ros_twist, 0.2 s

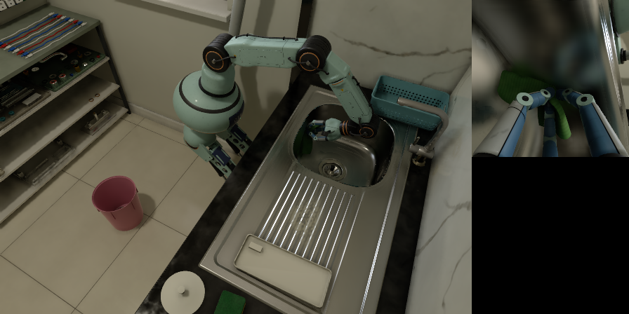R 374 16 754, -85 0 -53, -28 85 45, 6, tips 0 0 146, 3 15 146, -15 7 142. Base. Camera 543 -958 1714, -31 56 -77, 88 47 -1

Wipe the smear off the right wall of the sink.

twist: {linear: {x: 0.000, y: -0.026, z: -0.059}, angular: {x: 0.00, y: 0.00, z: 0.00}}
gripper: {position: 0.014}
thumb: {thumb_x: 0.000, thumb_y: 0.000, thumb_z: 0.000}
index: {index_x: 0.000, index_y: 0.000, index_z: 0.000}
middle: {middle_x: 0.000, middle_y: 0.000, middle_z: 0.000}
cmd_vel: {linear: {x: 0.000, y: 0.000}, angular: {z: 0.00}}
